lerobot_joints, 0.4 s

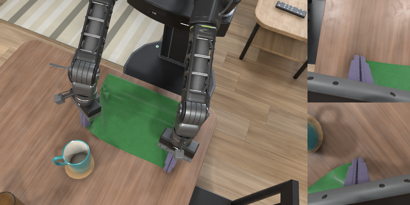R joints -16 72 -18 49 -9 56 42, 713 -99 16, 14 -7 -99, -46 -89 0, 2. L joints -20 71 -50 60 39 44 -26, 742 228 17, 30 -3 -95, -8 -100 0, 2. Torso joints 516. Camera 1056 246 904, -50 -15 -85, -39 92 7
{"right_j1.pos": -16.4, "right_j2.pos": 72.0, "right_j3.pos": -18.3, "right_j4.pos": 48.8, "right_j5.pos": -8.9, "right_j6.pos": 56.3, "right_j7.pos": 41.5, "right_grip.pos": 2, "left_j1.pos": -19.8, "left_j2.pos": 71.1, "left_j3.pos": -49.7, "left_j4.pos": 60.0, "left_j5.pos": 38.7, "left_j6.pos": 44.4, "left_j7.pos": -26.3, "left_grip.pos": 2, "t1.pos": 515.9}

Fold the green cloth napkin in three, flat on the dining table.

{"right_j1.pos": -16.1, "right_j2.pos": 69.8, "right_j3.pos": -16.9, "right_j4.pos": 50.1, "right_j5.pos": -10.6, "right_j6.pos": 54.2, "right_j7.pos": 32.8, "right_grip.pos": 0, "left_j1.pos": -20.7, "left_j2.pos": 69.6, "left_j3.pos": -50.1, "left_j4.pos": 60.7, "left_j5.pos": 38.0, "left_j6.pos": 45.4, "left_j7.pos": -26.0, "left_grip.pos": 0, "t1.pos": 516.0}
